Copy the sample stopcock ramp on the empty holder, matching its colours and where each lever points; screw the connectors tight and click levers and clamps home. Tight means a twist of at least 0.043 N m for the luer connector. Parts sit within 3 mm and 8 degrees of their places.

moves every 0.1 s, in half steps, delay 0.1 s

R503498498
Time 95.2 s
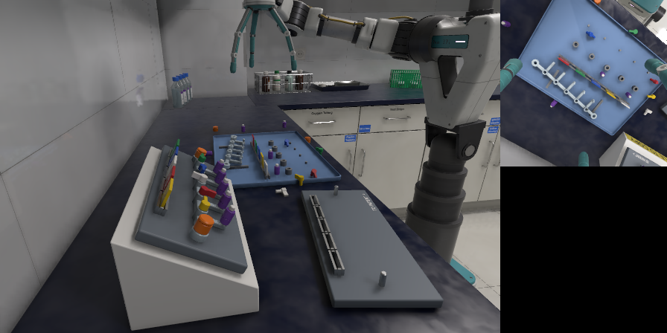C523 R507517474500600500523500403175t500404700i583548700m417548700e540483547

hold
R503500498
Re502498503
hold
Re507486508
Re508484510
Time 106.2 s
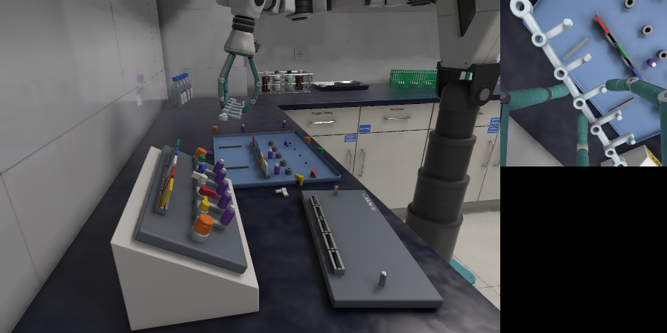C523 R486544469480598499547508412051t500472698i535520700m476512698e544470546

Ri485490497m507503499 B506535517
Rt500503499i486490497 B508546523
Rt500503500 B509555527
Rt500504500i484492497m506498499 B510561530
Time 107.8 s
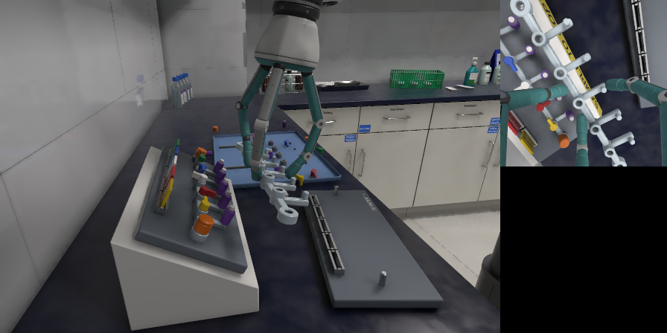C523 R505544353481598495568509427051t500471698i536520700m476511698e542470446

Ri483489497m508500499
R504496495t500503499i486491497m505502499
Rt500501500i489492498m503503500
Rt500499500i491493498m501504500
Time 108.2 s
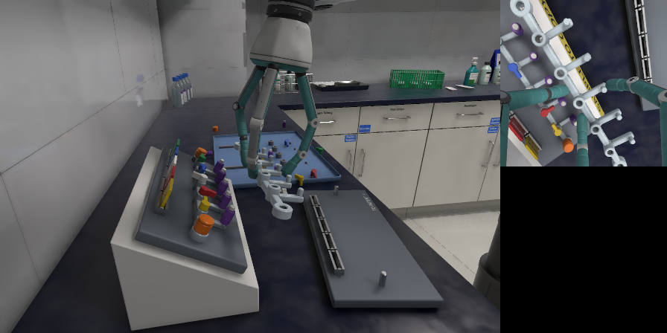C523 R504545355482598493568508427051t500471698i536520700m476511698e542471445

Rt500501500i490493498m502504500
Ri489493498m504503499
Rt500506499i485491497m508500498
Ri484491497m509500498
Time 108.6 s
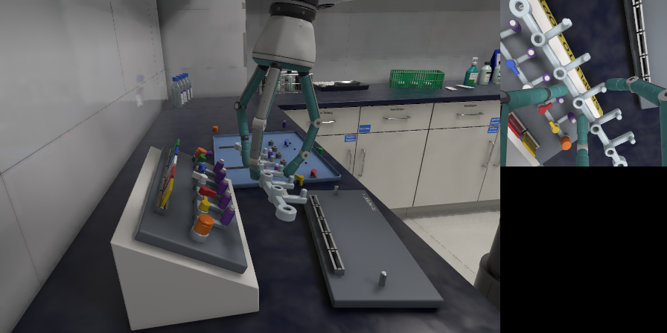C523 R505544354481598494568508427052t500470699i536519700m476512698e542470445

hold
Rt500504499i485491497m506501499
Rt500503499i487492497m505502499
R507498501t500502500i488492498m504503500
R527506503501504497500i488493498
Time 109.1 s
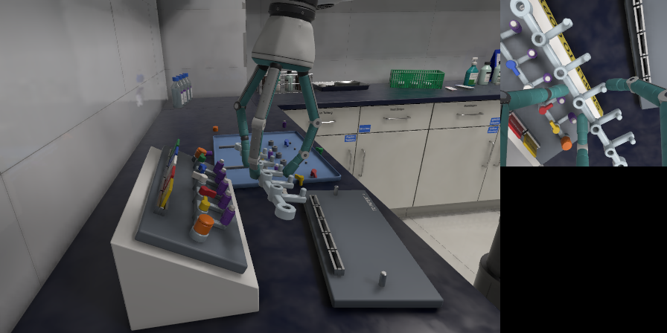C523 R505544354481598494568508427051t500471699i536519700m476512698e542470445

R555516508502510492500t500504499i486491497m506502499
R593530515503516485500t500503499i487492498
R624542520505520481500t500502499i488493498m504502499
R644550525508524477500m504503500
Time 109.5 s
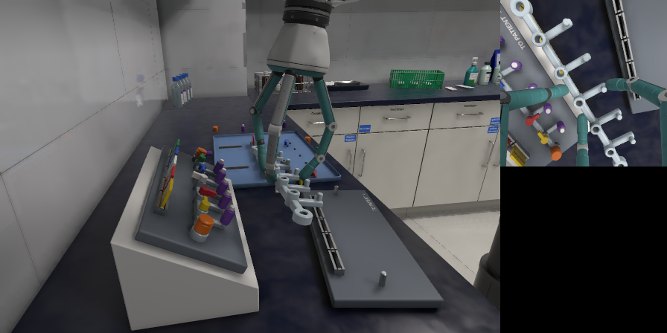C523 R516549356487599496563505422052t500471698i536519700m476512698e542473447

R652554525510526476500t500503499i486492497m506502499
R639554523508524477500t500506499i483490497m509500498
R618554519507520480500i482489497m510499498
R586556514506514485500t500506499i482489496
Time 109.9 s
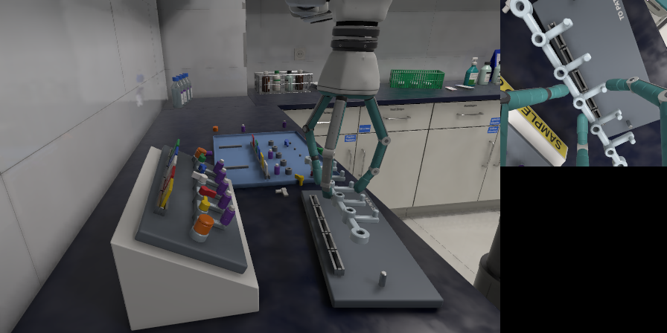C523 R538557360498600501553502415051t500472698i536520700m477512698e543479448

R556554510504510491500t500505499i483489496
R532542505t500504499i484490497m507501499
Rt500503499i486491497m506502499
Rt500502500m505503500
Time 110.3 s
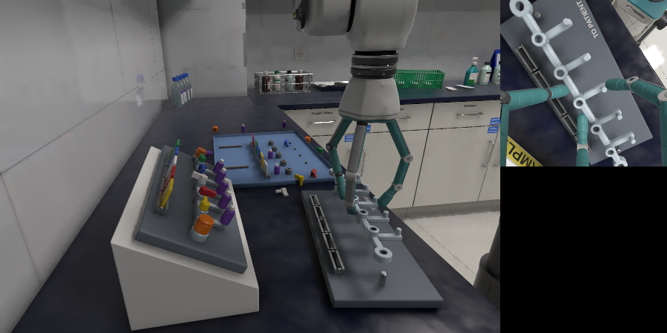C523 R545565362502600503549501413051t500471698i536519700m477512698e544483448

Ri486492498
Rt500505499i483492497m506499499
Rt500505499i484492497
Rt500502500i487493498m504500499
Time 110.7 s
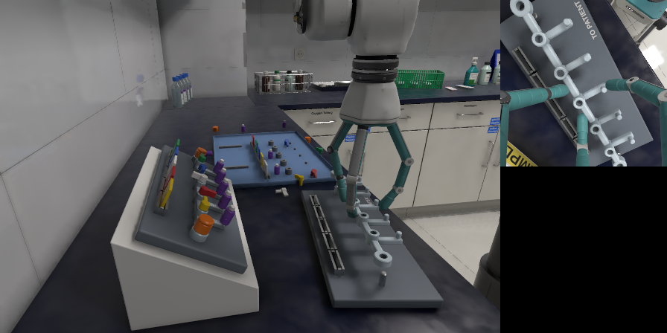C523 R545565362502600503549501413051t500471698i535520700m476511698e544484448

R503502498499500498500t500501500i489492498m503502499
R504506495498500497500t500501500i491493498m502503500
R505512493t500501500i492494499m502504500
R505512493496500497500i490493498m504503499
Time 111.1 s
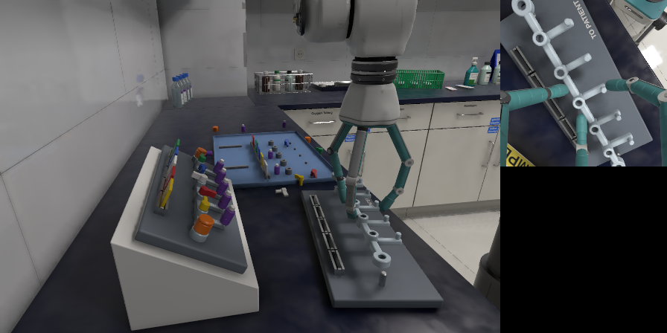C523 R545566362503600502549500413052t500470699i535520700m475511698e544484448

R506512494t500502499m505502499
R505508497
R503506498t500504499i488492498m505502500
R502504499t500506499i484490497m509500499
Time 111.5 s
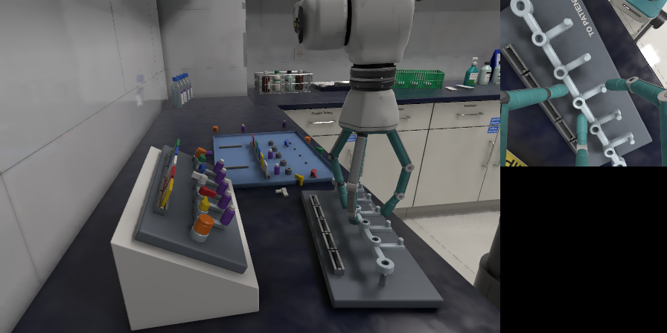C523 R546568361504600501549499413052t500470698i536519700m476511698e545485449

R500504500t500507498i483489496m510499498
R497502499t500506499m509500498
R497502499t500504499i485490497m507501499
R502500499t500503500i486491497m505502499
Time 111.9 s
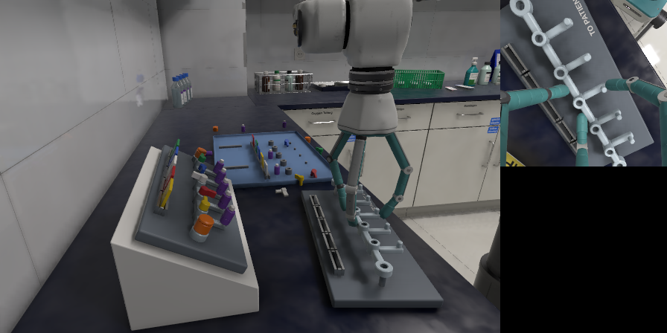C523 R545569361504600501549499413051t500471698i536519700m476511698e545486449

R506500499t500502500i487491498m505503500
R511500499i488492498m504503500
R511502499
Rt500502500i489493498
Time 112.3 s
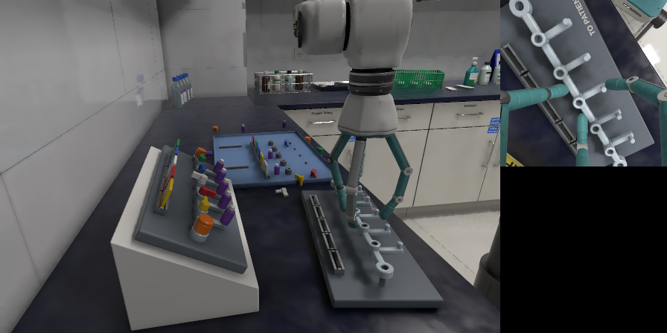C523 R546569361504600501549499413052t500471699i536519700m476511699e545486449

R502502499t500501500m503504499
R496502500i490494498
R496504500i491494499m502505500
Rt500503499i489493498m504503500
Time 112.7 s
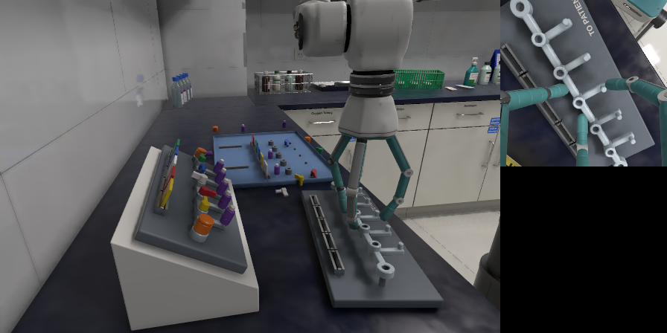C523 R546570361504600501549499413052t500470699i536519700m476512698e545486448

R502502499t500504499i486491497m506501499
R503502498m507500499
Rm506500499
R504500500m505501499
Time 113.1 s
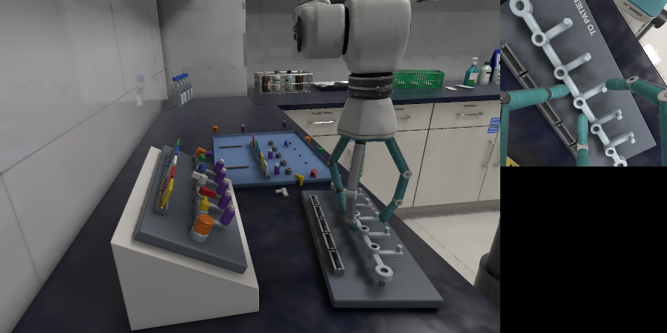C523 R545571361504600501549499413051t500471698i536519700m476512698e545487448

Rt500502499i487492497m504502499
Rt500502500
hold
Rt500506499i483490497m509500499
R503498498m509500498
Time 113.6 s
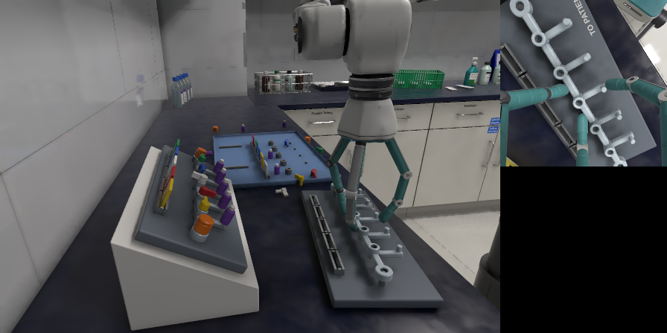C523 R546571361504600501549499413052t500471699i536519700m476512698e545487449

R503502498t500505499i484491497m508500499
R503506498t500503499i486491497m505502499
R502510499t500502500i487492498m504503500e500500500
R502512499t500501500i488493498m503503500
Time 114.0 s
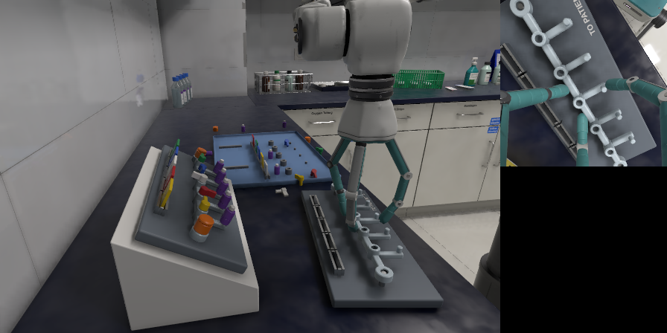C523 R546572361504600501549499413051t500471698i536519700m476512698e545487448

R503512501t500502500i487492498m504502500
R504512500i488493498
hold
R502504499t500502499i489493498m503503499
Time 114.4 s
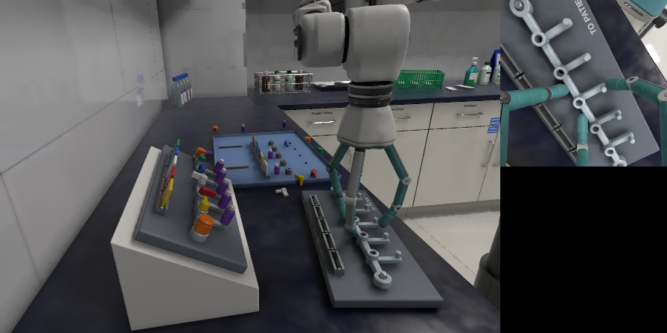C523 R546574361504600501549499413052t500471699i536519700m476512699e545487448

Rt500501499i490494498
Rm502504500
Rt500503499i487492497m506501499
Rt500507499i483490497m510499498
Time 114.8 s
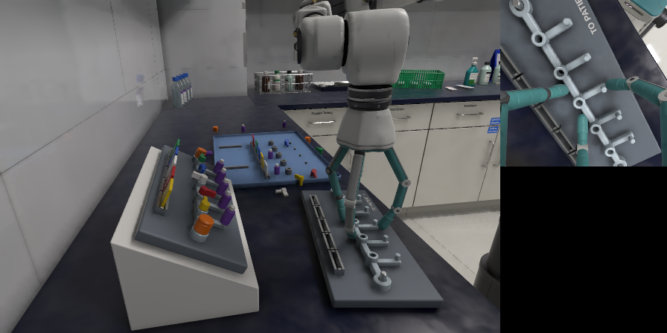C523 R546574361504600501549499413051t500472698i536519700m476512698e545488448

Rt500505499i487492497m508499498
Rt500501500i496497500m502500500
R504494500t500498500i501500500m498501500
R504492500t500498500i501501500m498502500
R504490500t500497500i501501500m497502500
R502490499t500497500i501501500m497502500
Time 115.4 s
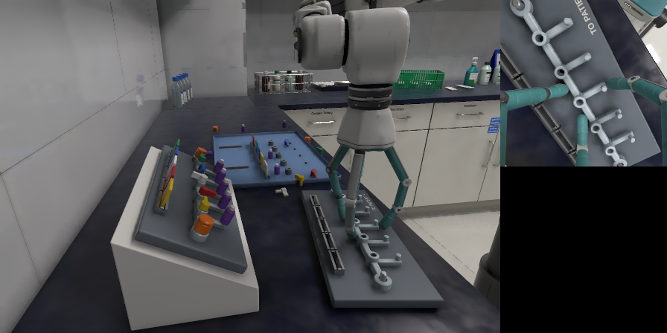C523 R546574361504600501549499413056t500469698i538520700m474513698e545487448

Rt500493501i504503500m493504501
R502496499t500491501m491506501
Ri501502500m492506501
Rt500496500i498500499
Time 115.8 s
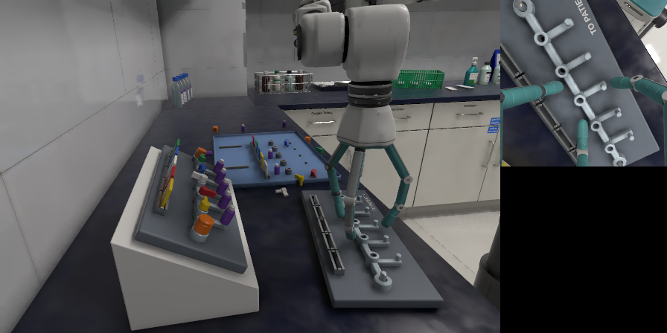C523 R546573361504600501549499413072t500460699i541523700m465519699e545487448

Ri497499499
Ri497498499
Ri498499500m500501500
R503494501
R499474507500492500500
R494454522500478500500t500502500i498499500m502499500
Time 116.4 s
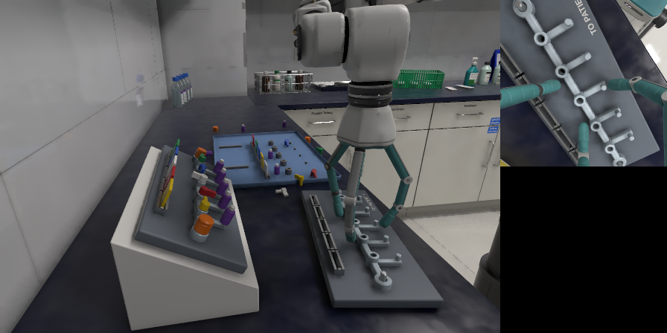C523 R546573361504600501549499413072t500458699i537522699m464521699e545487449

R480446555498448501500t500508500i493496500m507496500
R466452587497416502500t500511500i490494500m510494500
R454466619496388500500t500511500i490494500m510494500
R448476637496370500500t500511500i490494500m510494500
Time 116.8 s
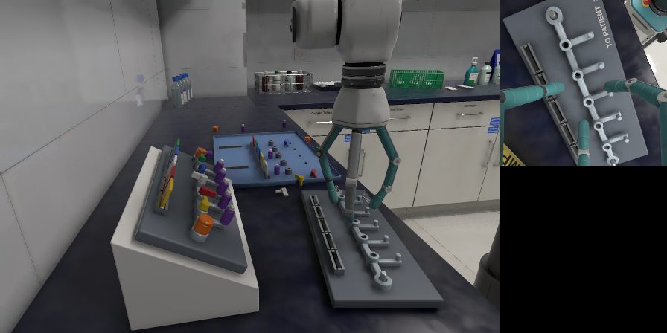C523 R542566369503600500572498430053t500468699i529517699m472516699e545482460

R444484646497360502500t500511500i490494500m510495500
R443486648497354502500t500504500i494497499m506497499
R443486648497354502500t500514496i481489494m519489494e545466622
R441486649499352503500t500501500i498499500m501499500e551462620
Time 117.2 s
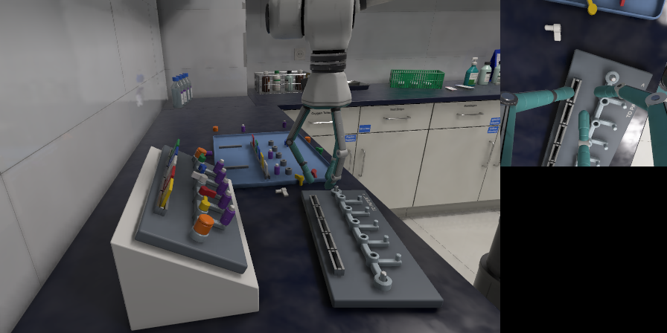C523 R533564392502600500600498496029t500479699i518511699m483510699e551477480

R441488649499352503500t500509498i489494497m511494497
R442488647499354503500t500495502i508504503m492505503
R448492637499364503500t500496502
R454496624499378503500
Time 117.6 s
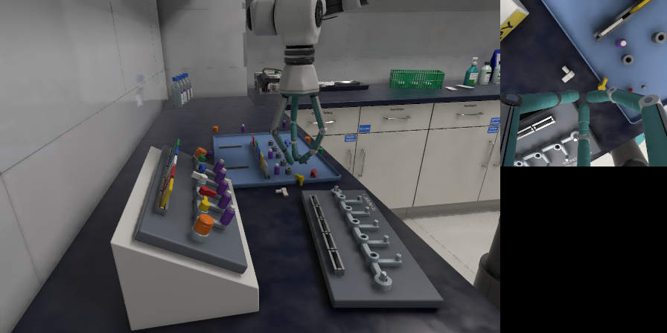C523 R523562414501600500574499567017t500484698i512507698m488507698e559472496

R464508596499404503500
R475518566501432502500
R486518537501460502500
hold
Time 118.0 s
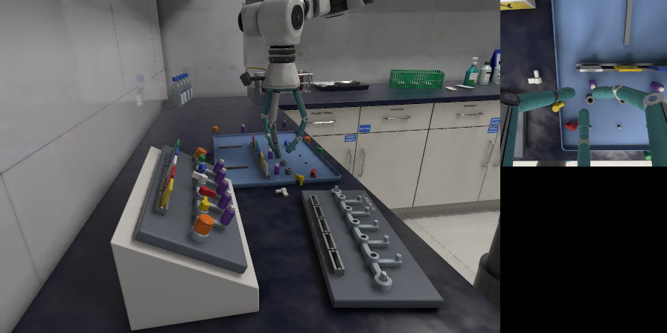C523 R517564429500600500532500595026t500480700i517509699m483510699e564471503

hold
hold
hold
hold
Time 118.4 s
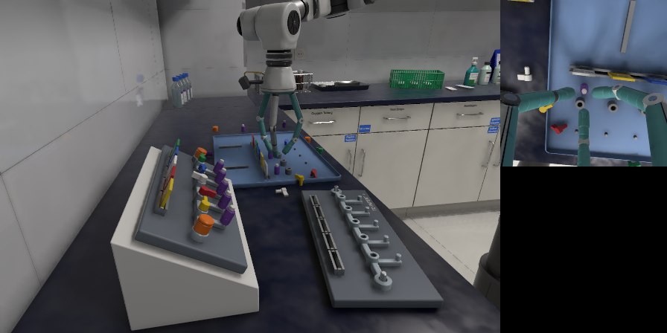C523 R517565431500600500527500596026t500480700i517509699m483510699e565471503

R504508500500484500500t500501499
R504522500500470500500t500509497i490495497m510494497
R504538500500458500500t500502500i499500500m501499500
R503546501500458500500t500505499i493496498m507496498
R503548501500468500500t500515495i482489493m518489493
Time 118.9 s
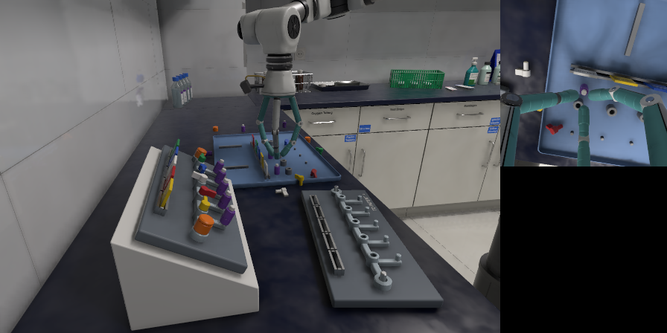C523 R517569431500600500513500599017t500485698i513507698m488507698e564473503

R503544501t500498501i502501501m497501501
R502530499
R504522500t500492503i508505504m495503504
Rt500507498i492496498m507496499
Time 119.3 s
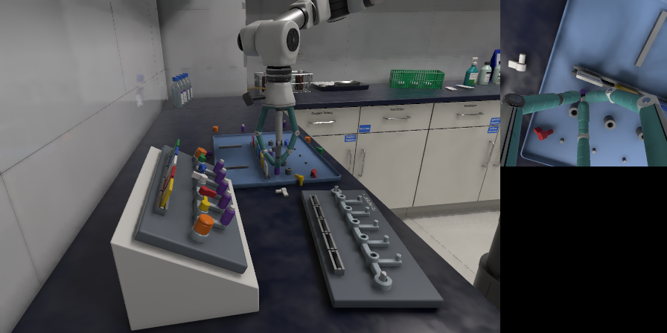C523 R517575431500600500502500600017t500484699i513507699m487507698e564475502

Rt500510497i488494496m511494496
Rt500498501i502501501m498501501
Rt500509497i488492495m513492495
Rt500522491i473483486m529484486
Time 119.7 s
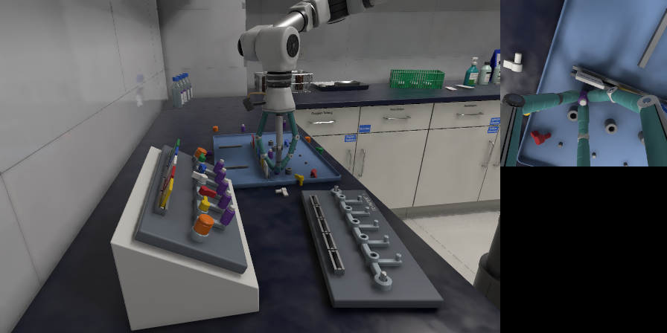C523 R517576431500600500502500600012t500486699i511506699m490505699e564475502

R502494499t500531485i462478478m538479477
R502480499t500529487i464479479m535480479
R502464499t500527488i464479480m534480480
R503452498t500527488i463478478m535478479
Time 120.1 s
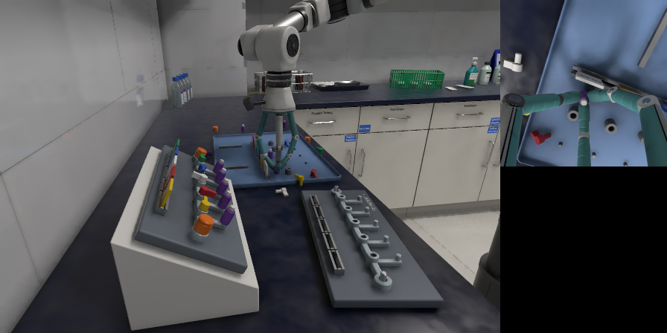C523 R517575431500600500502500600007t500489697i509506698m494505698e564474502

R503450498t500528488i462477478m535478478
R503462498
hold
hold
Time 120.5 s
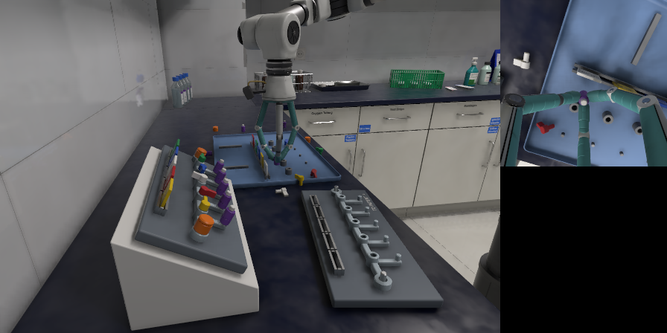C523 R517569431500600500502500600007t500489697i509506698m493504698e564473503

hold
hold
R512494477500480500500e493498492
R521492452500460500500e483500477
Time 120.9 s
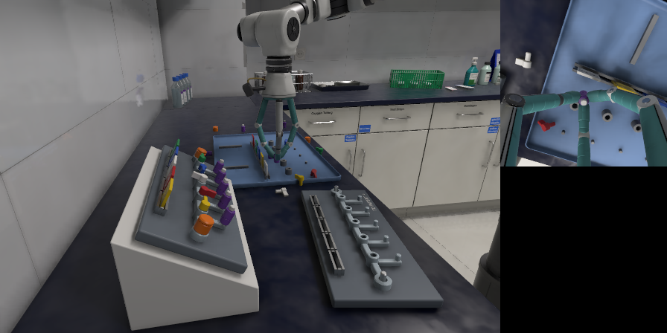C523 R517568431500600500500500600007t500489697i509506698m493504698e564472503

R536490416500428500500e469500460
R544488386500406500500
R556486361500382500500
R562484344500368500500
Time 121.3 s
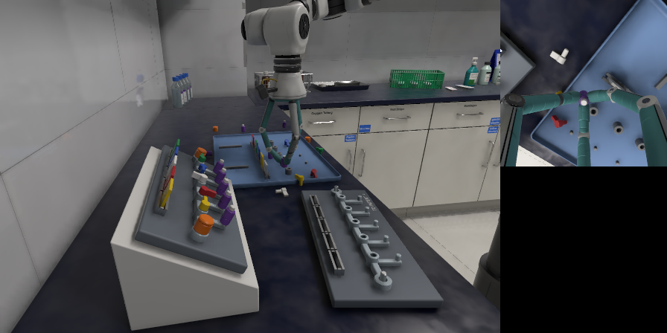C523 R522567416500600500458500591007t500489697i509506698m493504698e558473495

R566482335498358501500
R568480330498356501500
R569480329498354501500e447504372
R569480329497354499500t500527488
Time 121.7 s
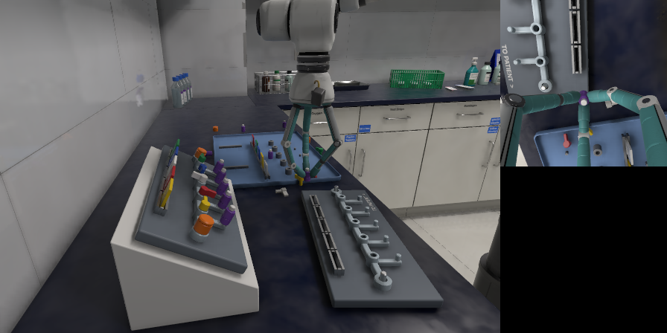C523 R532564390500600499407500537007t500489697i509506698m493504698e549475476

R569482329497352499500
R570484330498354501500
R569484331497354502500
R567484337497358502500
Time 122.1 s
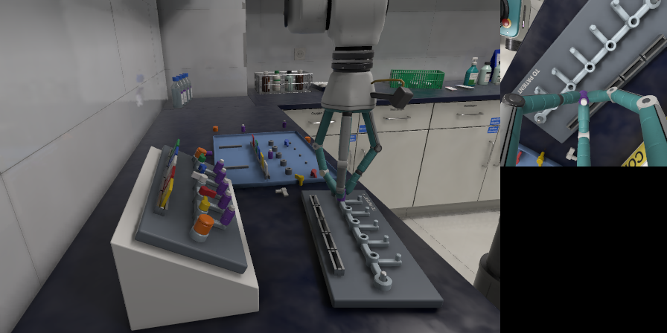C523 R542562364501600499408501460007t500489697i509506698m493504698e543475452

R561490351497372502500
R554498371497390502500
R540516407497418502500
R528530439498446501500
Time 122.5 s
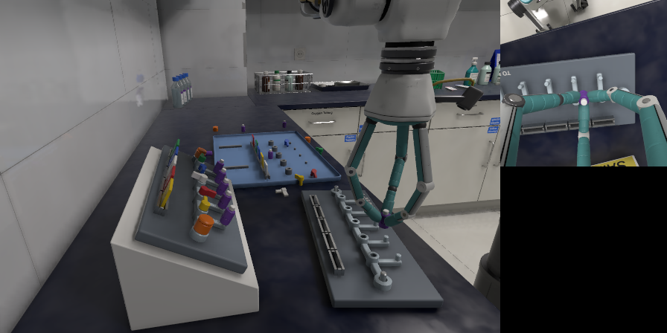C523 R551562343501600498449499414007t500489697i509506698m493504698e543476432

R515528469498470501500t500527489i463476477m536479478
R508518486
hold
hold
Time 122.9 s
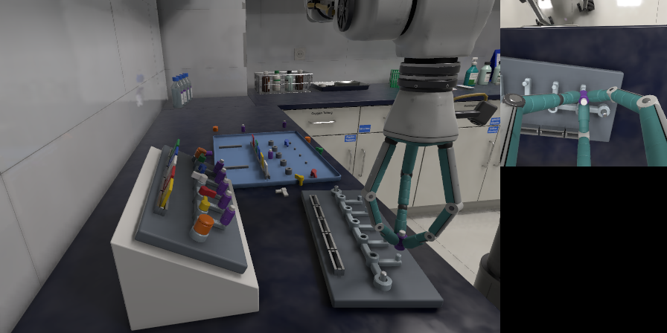C523 R552565339501600498461499408007t500489697i509506698m494504698e544478428

hold
R502498499
hold
Rt500526489m535480479
R502500499
R502506499502500499500
R503510498
R504512500
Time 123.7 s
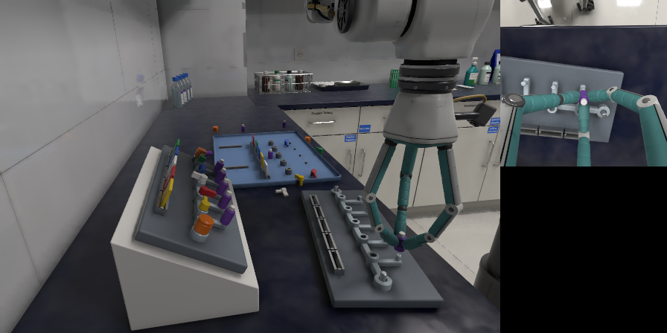C523 R552566339502600498461499408007t500489697i509505698m494504698e544479428

R504510500
R503510501
R502512499
R502516499
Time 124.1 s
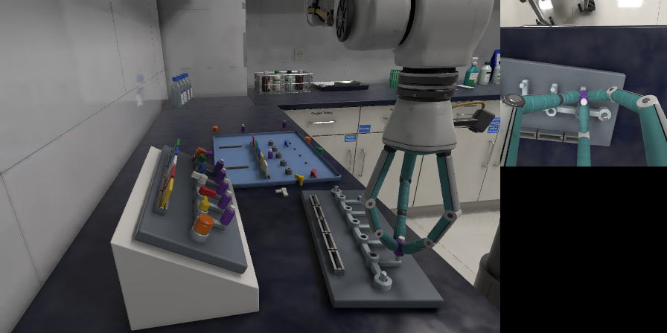C523 R552568339502600499461499408007t500489697i509505698m494504698e544480427

R502514499
hold
R503506501502512499500t501527489i462476477m536479479
R503506501502534499500
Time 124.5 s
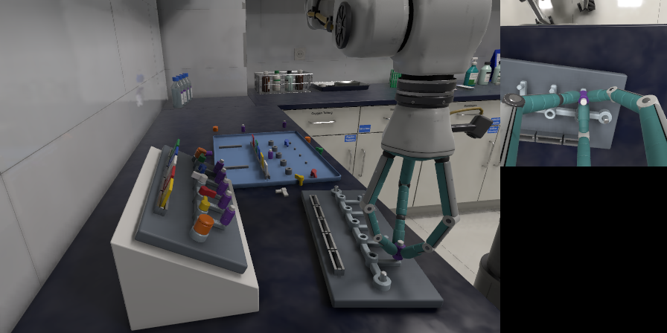C523 R552570339502600498461499408007t500489697i509505698m494504697e544480427

R504506503502568499500
R504506503500604500500
R506506503500632500500
R506506503500648500500
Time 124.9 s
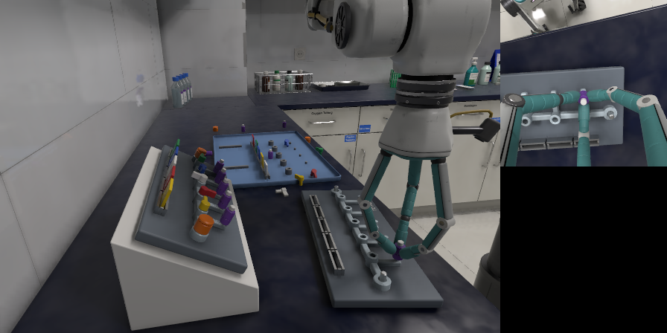C523 R552570339502600498431500428007t500489697i510505698m494504697e544481428

R506506503500656500500
R508506502500658500500
R508506502500658500500
R510506501500658500500e503512501
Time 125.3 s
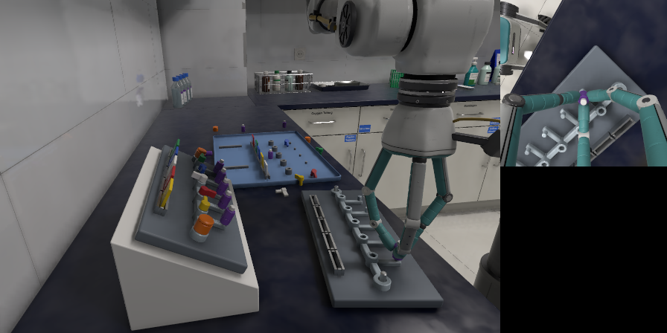C523 R553570339500600497400500501007t500489697i510505698m494504697e545483429

R509506500500658500500
R511506499500658500500
R510506497500658500500
R510506497500658500500
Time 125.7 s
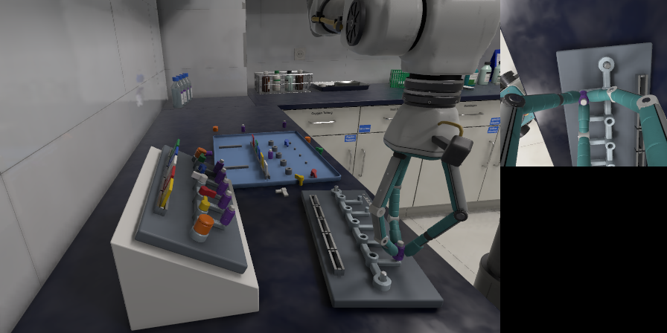C523 R553570340498600498433500574007t500489697i510505698m494504697e545485428

R509506495499658498500
R507506496500658500500
R506504494500658500500t501526489i462477477m534478479
R506506494500658500500
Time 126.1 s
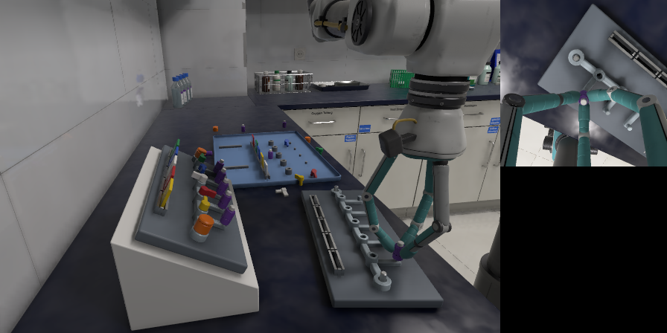C523 R554570339498600500510500600007t500489697i510505698m494504697e546488427

R503504494500658500500
R503504494500658500500t501527489i461477476
R502504495500658500500
R500504496500658500500
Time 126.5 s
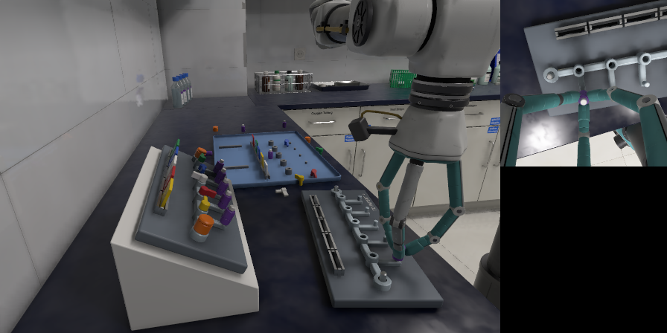C523 R554570339499600502580500560007t500489697i510505698m494504697e548492426

R500504496500658500500
R498504497500658500500
R499504498500658500500
R499504498500658500500
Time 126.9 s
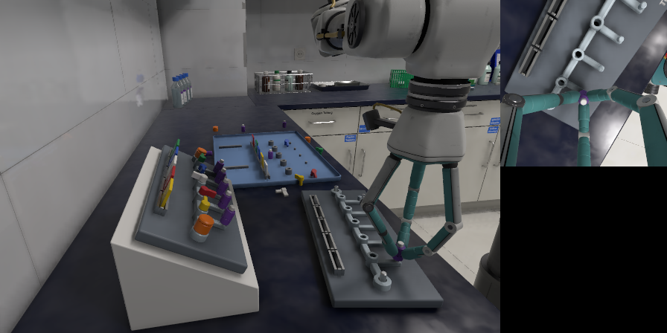C523 R553570338500600502598500481007t500489697i510505698m494504697e549496425

R498504501500658500500
R498504501500658500500
R499504503500632500500
R501504502500588500500
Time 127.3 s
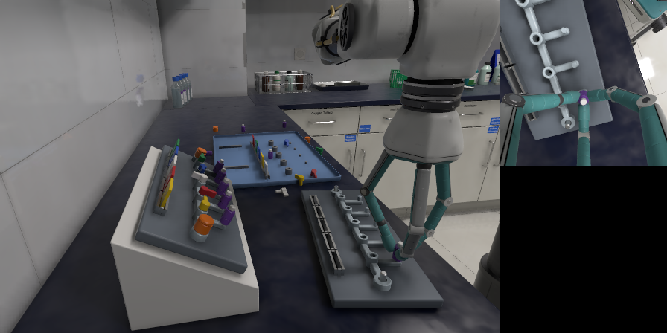C523 R553570338502600501552500415007t500489698i510505698m494504697e551500426

hold
hold
hold
hold
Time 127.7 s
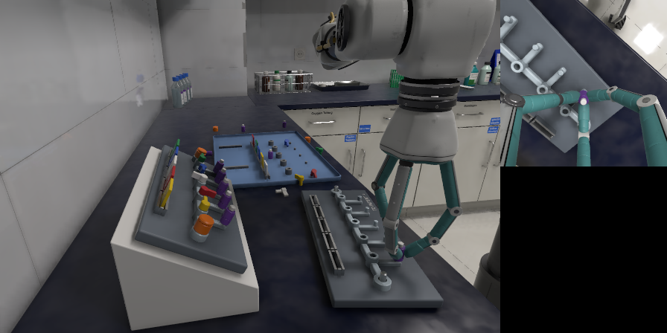C523 R553570338502600500527500404007t500489698i510505698m494504697e551502427

hold
Rt501520492i469482483m526483485
Rt500507498i489494496m509494496
Rt500499500i501500500m499500500
Rt500499500i501501500m499501500
Rt500499500i501501500m499501500
